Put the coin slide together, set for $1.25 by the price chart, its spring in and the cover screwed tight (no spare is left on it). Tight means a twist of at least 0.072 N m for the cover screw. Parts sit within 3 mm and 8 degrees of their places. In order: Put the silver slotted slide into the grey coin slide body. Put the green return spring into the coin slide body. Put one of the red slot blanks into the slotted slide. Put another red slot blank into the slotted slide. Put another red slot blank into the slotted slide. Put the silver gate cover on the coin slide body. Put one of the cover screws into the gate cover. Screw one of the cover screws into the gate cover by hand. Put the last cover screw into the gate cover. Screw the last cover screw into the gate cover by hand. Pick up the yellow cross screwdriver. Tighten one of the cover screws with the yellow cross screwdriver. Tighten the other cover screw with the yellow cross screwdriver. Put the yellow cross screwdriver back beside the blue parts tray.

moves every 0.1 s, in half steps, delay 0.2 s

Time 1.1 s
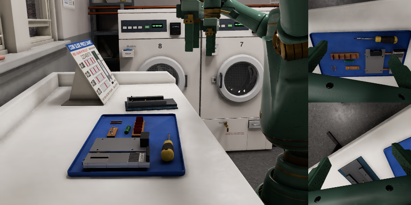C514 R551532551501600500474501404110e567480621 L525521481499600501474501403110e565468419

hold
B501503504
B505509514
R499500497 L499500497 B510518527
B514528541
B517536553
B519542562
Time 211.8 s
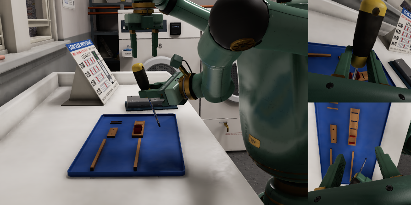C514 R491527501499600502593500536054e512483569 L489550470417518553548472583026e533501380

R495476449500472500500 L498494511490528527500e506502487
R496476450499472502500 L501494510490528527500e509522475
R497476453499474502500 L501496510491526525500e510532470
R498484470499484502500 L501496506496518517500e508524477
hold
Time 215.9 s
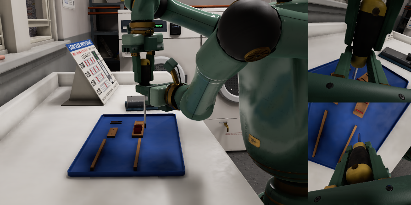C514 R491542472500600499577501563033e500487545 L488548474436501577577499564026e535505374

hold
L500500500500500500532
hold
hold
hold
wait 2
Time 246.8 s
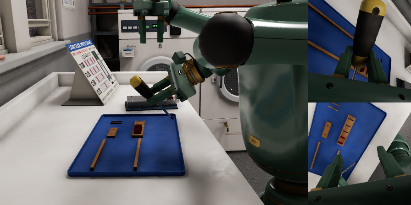C514 R497518515499600500577501564062e514494579 L494555464417554515483450585026e529509386

L513514491509472475500
L513516491510472473500
L513516491508472472500
L513516491508472472500
L514518490507472474500
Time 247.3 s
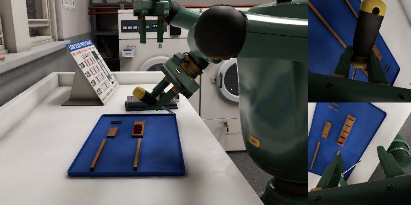C514 R497518515499600500577501564062e514494579 L497559462431572500450452572026e528506391

L515520491509472475500
L514520493510472473500
L514520493508472472500
L514522493508474472500
L513524494509474475500
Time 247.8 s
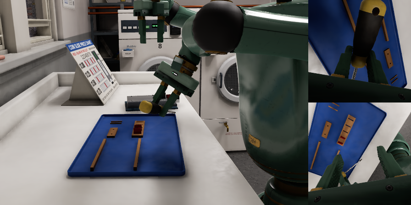C514 R497518515499600500577501564062e514494579 L501564460452587492423462552026e527504393

L516526494509472475500
L516528494508472472500
L515528495508472472500
L515528495509472475500
L517530496509472475500
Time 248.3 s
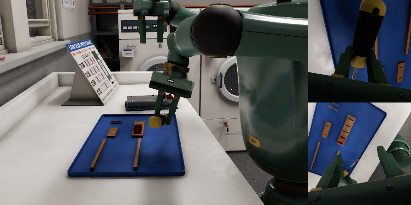C514 R497518515499600500577501564062e514494579 L504570459477597490406480528026e527506393

L515532495509474475500
L511536498505484484500
L507542500
L504538500501500498500e500536500
L506532499
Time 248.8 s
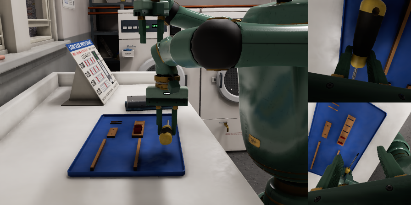C514 R497518515499600500577501564062e514494579 L508579458500600494400500506026e527512392

L503524499
L501516498
L500506500
hold
hold
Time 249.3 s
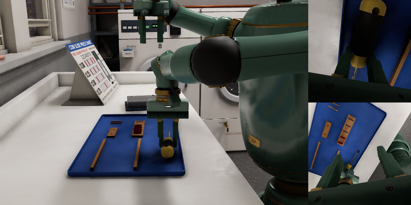C514 R497518515499600500577501564062e514494579 L508587458501600494400501506026e527519392

L500502500
L500506500
L503508499
L503506499
hold
hold
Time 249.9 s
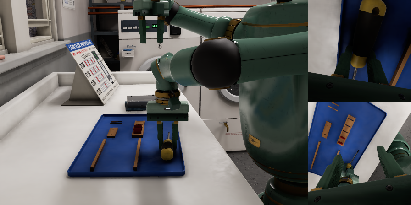C514 R497518515499600500577501564062e514494579 L508588458501600494400501506026e527520392

hold
hold
L500500500
hold
hold
L500500500500500500521
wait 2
L503500499
hold
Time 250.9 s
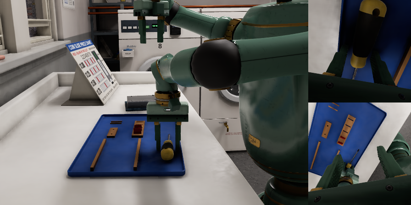C514 R497518515499600500577501564062e514494579 L508589458501600494400501505047e527520392

hold
L502492501
L502478501
L501458503
L501440503
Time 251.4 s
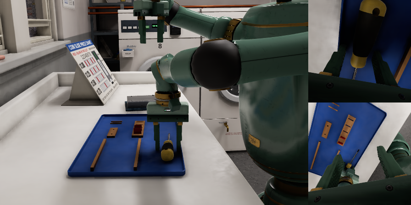C514 R497518515499600500577501564062e514494579 L508588458501600494400501505047e527520392

L501430498
L504426491
L505426484
L506426483
L506426483
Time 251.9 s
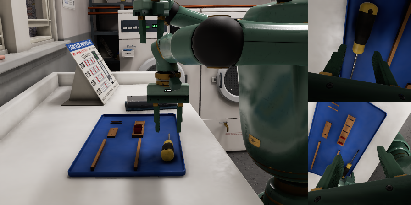C514 R497518515499600500577501564062e514494579 L509573458500600495400501505047e527509391

L506426483
L505426482
L505426482
L504442486
L503470492
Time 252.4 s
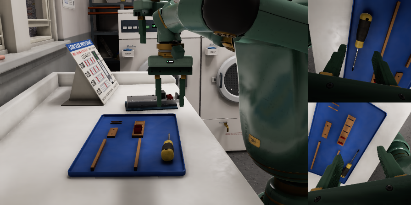C514 R497518515499600500577501564062e514494579 L510554453500600495400501505047e531495387

hold
hold
hold
hold
hold
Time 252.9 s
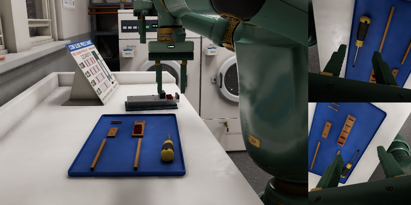C514 R497518515499600500577501564062e514494579 L510547451501600494400501506047e533489385

hold
hold
hold
hold
hold
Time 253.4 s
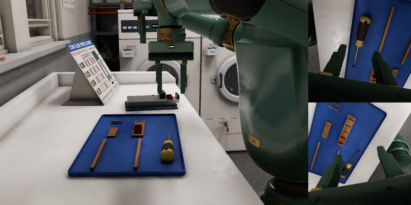C514 R497518515499600500577501564062e514494579 L510547451501600494400501505047e533489385

hold
hold
hold
hold
hold
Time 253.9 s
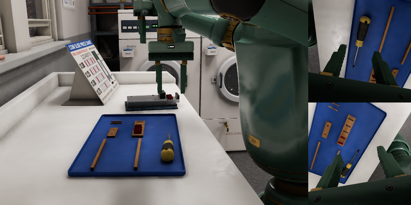C514 R497518515499600500577501564062e514494579 L510547451501600494400501505047e533489385

done
